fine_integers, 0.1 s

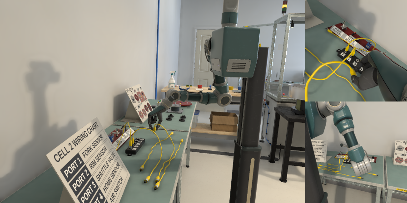R 378 -163 123, 0 23 -97, 100 -3 -1, 0, tips 14 37 123, 16 59 124, 7 45 63, -10 43 55, -22 42 51. Base. Camera 459 1193 535, -5 -98 -18, -100 4 3
37843,-16284,12290,-21345,-20648,-2382,11,1390,3654,12265,1616,5861,12397,681,4469,6276,-979,4321,5547,-2234,4223,5102,0,0,0

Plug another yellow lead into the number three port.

43256,-17694,12037,-19277,-19599,-4756,0,2058,6666,10731,2230,2823,10678,676,4498,6264,-1007,4322,5564,-2165,4203,5071,-4,-2,3
